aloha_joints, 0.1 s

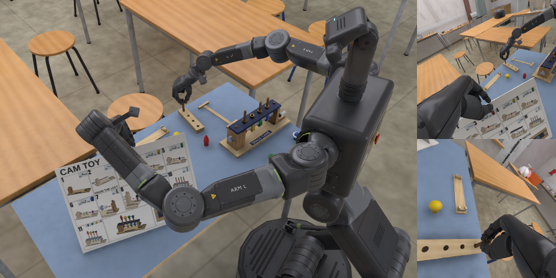R joints 89 17 -118 42 -54 33 155, 688 -134 820, -1 0 -100, 80 60 -1, 3, tips 15 38 124, 21 56 126, 4 56 125, -10 40 66, -22 40 60. L joints 86 57 -64 69 112 -82 -20, 538 327 1053, -22 -26 -94, -76 65 0, 0, tips 15 -38 125, 16 -55 126, 6 -43 74, -10 -40 66, -21 -39 59. Torso joints 278. Base. Camera -96 866 1878, 38 -59 -72, -84 -54 0
[1.508, 0.990, -1.112, 1.213, 1.953, -1.434, -0.354, 0.00, 0.015, -0.038, 0.125, 0.016, -0.055, 0.126, 0.006, -0.043, 0.074, -0.010, -0.040, 0.066, -0.021, -0.039, 0.059, 1.550, 0.288, -2.055, 0.727, -0.950, 0.579, 2.708, 0.03, 0.015, 0.038, 0.124, 0.021, 0.056, 0.126, 0.004, 0.056, 0.125, -0.010, 0.040, 0.066, -0.022, 0.040, 0.060, 0.278, 0.000, 0.000, 0.000]

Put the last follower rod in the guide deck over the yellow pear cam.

[1.507, 0.991, -1.111, 1.213, 1.953, -1.434, -0.354, 0.00, 0.015, -0.038, 0.125, 0.017, -0.056, 0.126, 0.006, -0.043, 0.074, -0.010, -0.040, 0.065, -0.021, -0.039, 0.059, 1.592, 0.302, -2.067, 0.764, -0.956, 0.592, 2.737, 0.00, 0.014, 0.041, 0.124, 0.020, 0.054, 0.125, 0.004, 0.053, 0.124, -0.010, 0.040, 0.066, -0.022, 0.040, 0.060, 0.278, 0.000, 0.000, 0.000]
